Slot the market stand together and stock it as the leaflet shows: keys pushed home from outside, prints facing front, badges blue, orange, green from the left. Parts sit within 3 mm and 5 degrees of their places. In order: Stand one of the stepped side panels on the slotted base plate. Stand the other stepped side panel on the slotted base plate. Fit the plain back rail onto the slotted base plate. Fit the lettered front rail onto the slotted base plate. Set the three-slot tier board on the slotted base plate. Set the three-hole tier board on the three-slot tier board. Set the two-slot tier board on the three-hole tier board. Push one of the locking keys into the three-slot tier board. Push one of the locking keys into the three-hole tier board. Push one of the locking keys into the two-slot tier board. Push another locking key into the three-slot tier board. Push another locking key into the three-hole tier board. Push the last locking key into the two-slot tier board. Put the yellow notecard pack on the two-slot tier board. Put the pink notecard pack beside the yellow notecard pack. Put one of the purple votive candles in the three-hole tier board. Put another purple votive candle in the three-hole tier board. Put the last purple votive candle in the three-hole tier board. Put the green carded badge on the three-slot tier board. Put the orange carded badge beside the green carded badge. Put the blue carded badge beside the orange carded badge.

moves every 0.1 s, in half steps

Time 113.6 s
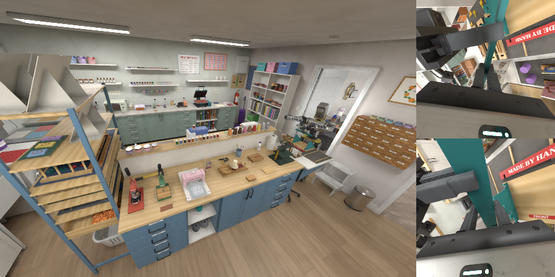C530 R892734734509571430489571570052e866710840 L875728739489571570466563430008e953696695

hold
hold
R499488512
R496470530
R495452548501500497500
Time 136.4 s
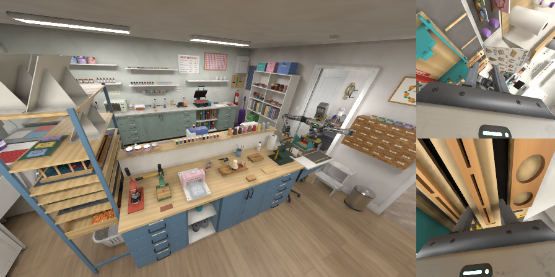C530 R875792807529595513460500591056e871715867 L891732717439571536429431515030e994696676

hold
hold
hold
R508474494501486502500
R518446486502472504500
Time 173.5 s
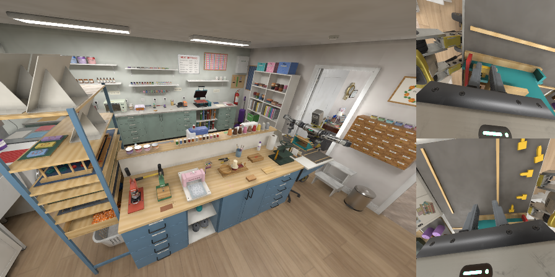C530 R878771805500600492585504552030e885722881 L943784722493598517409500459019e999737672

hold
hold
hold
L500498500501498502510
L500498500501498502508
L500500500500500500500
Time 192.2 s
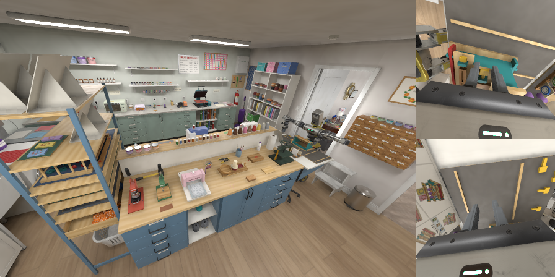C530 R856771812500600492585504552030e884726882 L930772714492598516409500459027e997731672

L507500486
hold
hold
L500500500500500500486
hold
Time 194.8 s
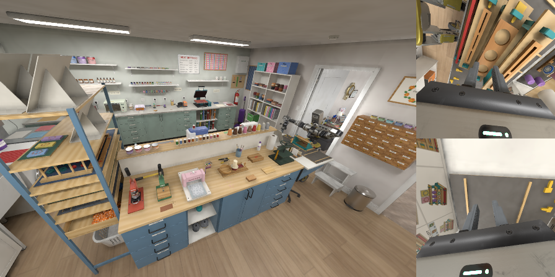C530 R849776814494600502577503564030e882726878 L920752749489599512421499439030e970705686

L479478566503488501500
L487484545501492502500
L493492523
hold
hold
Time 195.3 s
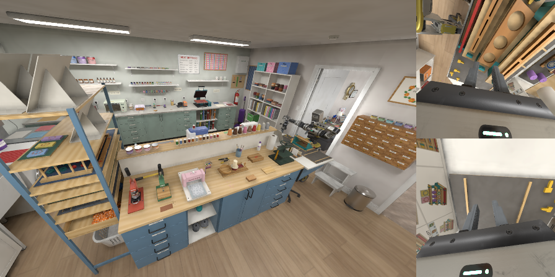C530 R849776814494600502577503564030e882726878 L916749760488598512425499434030e963699694

hold
hold
B500500499
B500500491
B500500476
R501500502 B500500459
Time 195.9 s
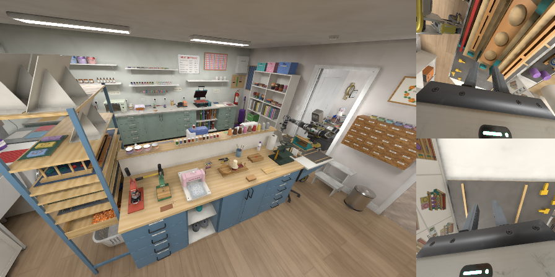C530 R850776820495600503580503560030e885726881 L914749763488598513422499437030e960700694

L499500503 B500500445
R502500504 B500500437
B500500435
B500500438
B500500445
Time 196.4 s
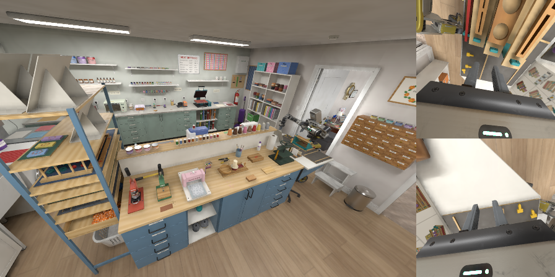C530 R858776851495600503592503540030e906726901 L907749780492598515410499457030e936699702

B500500458
R499500498 B500500474
hold
R498500496
L499500498
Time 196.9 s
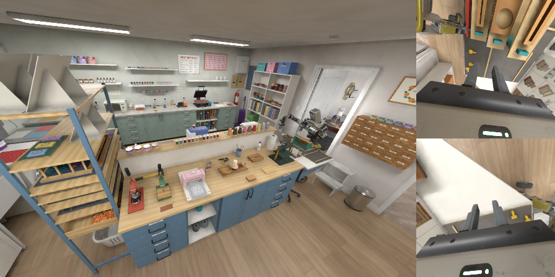C530 R861776858495600504594503534030e915726907 L906749785493598516407499463030e928699706

hold
hold
L501518526500496500500
L502536554500490500500
L504552577500486500500
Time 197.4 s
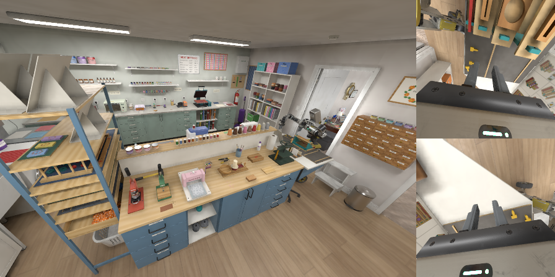C530 R861776858496600504594503534030e914726907 L906753790492598516408499460030e925699711

L503560591500484500500
L504566597502482499500e465488603
L505568601502482499500e470494610
L505568601502482499500e476502613
L503568601502482499500
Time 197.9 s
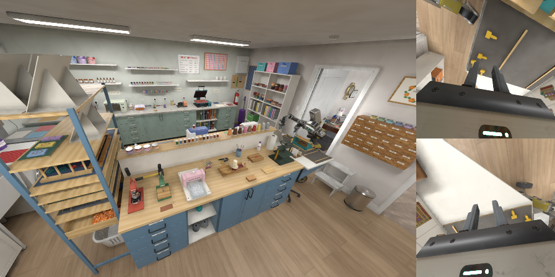C530 R861776858496600504594503534030e914726907 L908772819491599514417500444030e916697739

L503566595501484502500
L502564584501486502500
L497556554503490501500
L495546524
L497526508
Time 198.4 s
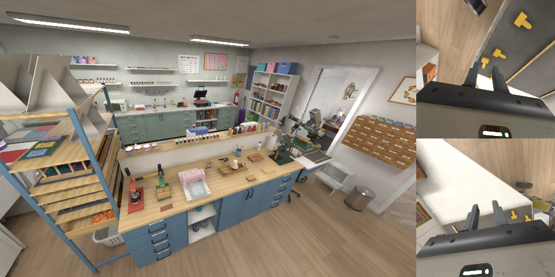C530 R861776858496600504594503534030e914726907 L908787834489598513422500437030e913703761

L499508503500500500500
hold
hold
L498516501
L497530503500502500500
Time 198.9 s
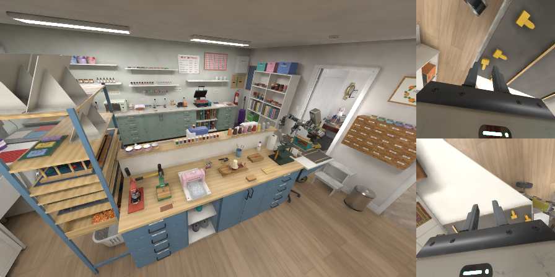C530 R861776858495600504594503534030e914726907 L907790834489599513422500437030e913704762

L495536504
L495536504
L497532503
L497526503
L497516503
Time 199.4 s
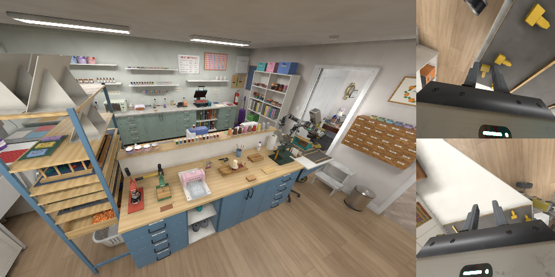C530 R861776858496600504594503534030e914726907 L906798836489599513422500438030e911708765

L498508501
hold
hold
L500500500502502499470
hold
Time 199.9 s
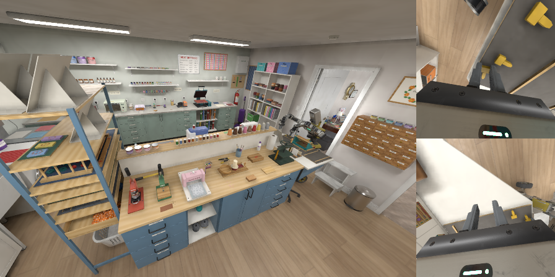C530 R861776858496600504594503534030e914726907 L906799836489598514421500438019e911709765

L500500500500500500500
hold
L500498500
L500486500
L500472500
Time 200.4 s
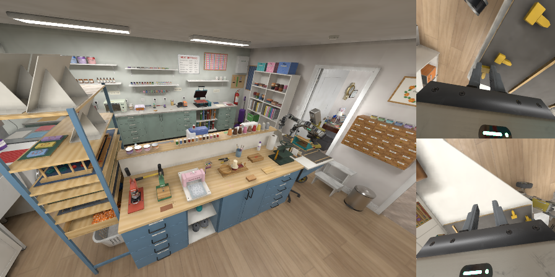C530 R861776858496600504594503534030e914726907 L906797836489598514421500438019e911708765

L500470500
L500476500
L500488500
hold
L500500500
hold
L500498496
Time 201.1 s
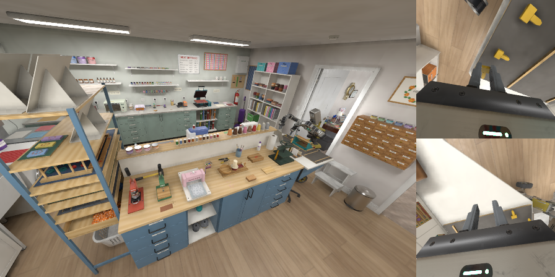C530 R861776858496600504594503534030e914726907 L906793836489598514422500438019e912706763

L502484475500502500500
L503468453
L506454430500504500500
L509446413499506498500
L510442404499506498500
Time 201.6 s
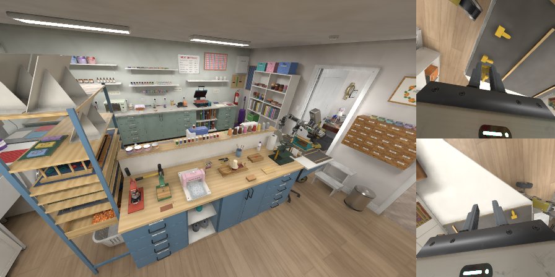C530 R861776858496600504594503534030e914726907 L908783821490598515420500441019e913700747

L509440402497506499500e531472392
L509440402498506501500
L511442401
L509444397499504498500
L509446397499506498500
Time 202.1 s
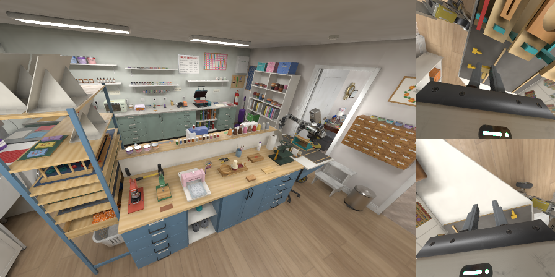C530 R861776858496600504594503534030e914726907 L910767794490598515417500444019e924697716

L508448396497506499500
L510450395497506499500e568526402
L510452395499506498500e571534409
L510452395499506498500e571542418
L509454393497506499500e570546430
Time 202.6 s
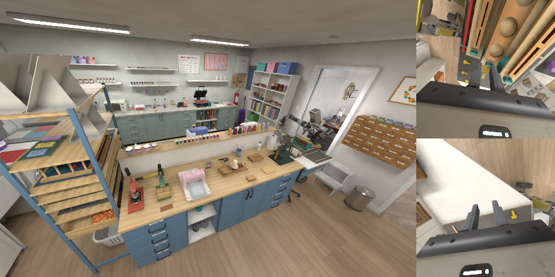C530 R861776858496600504594503534030e914726907 L913753766491598516414501449019e942705689

L509458393497506499500e566552438
L510468390497506499500e563558446
L509482387499506498500e562564453
L510500384499506498500
L510516384498506501500
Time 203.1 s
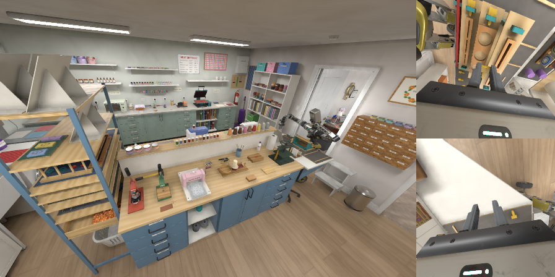C530 R861776858496600504594503534030e914726907 L915747736492598517411501454019e960723675

L511526386498506501500
L510532389497506499500
L509534397497506499500
L507536412
L500538452499502498500
